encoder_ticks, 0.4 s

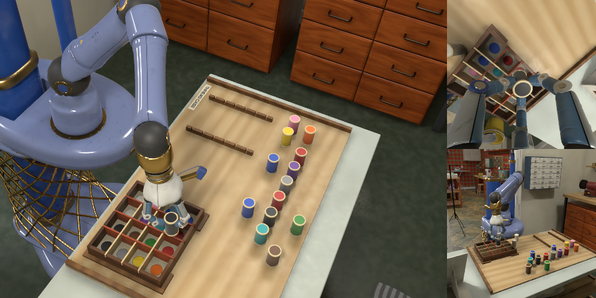R joints -19 37 -67 101 46 62 11, 496 -219 142, 17 -1 -99, 27 -96 6, 27, tips 0 -20 145, 20 11 145, -19 11 146. Torso joints 467. Base. Camera 849 -806 1172, -25 61 -75, 90 43 6
1831,2473,1285,3195,2574,2755,2172,27,0,-20,145,20,11,145,-19,11,146,467,0,0,2048

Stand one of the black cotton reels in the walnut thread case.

1898,2392,1240,3309,2511,2728,2030,13,0,-1,135,-5,-2,131,6,-3,130,467,0,0,2048
